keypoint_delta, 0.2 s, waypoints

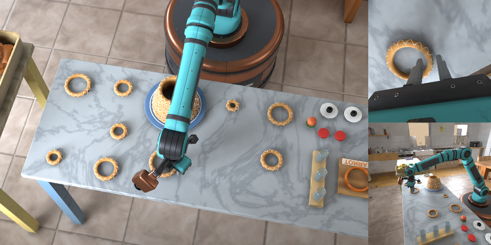R -41 1596 588, 0 100 0, 80 0 -60, 30. Camera 1620, -1 90 43, 100 1 0

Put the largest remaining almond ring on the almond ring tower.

R500506501
